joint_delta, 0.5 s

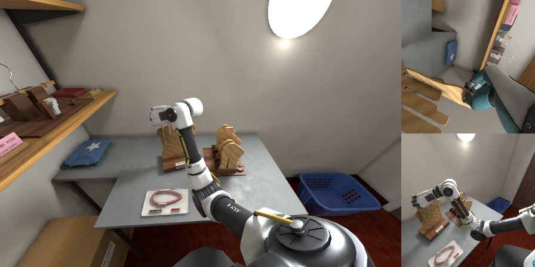R joints 42 4 110 29 -88 -88, 635 -192 360, 85 -20 -48, 19 98 -7, 1, tips 15 39 125, 21 55 126, 4 55 126, -12 53 121, -27 50 109. Torso joints 361. Base. Head -33 36. Camera 80 -51 696, 66 -44 -61, -54 -84 1

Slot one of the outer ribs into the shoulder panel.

R466498501498530485499t500517494i498489496m500497499r500497499l500500500 B500500500
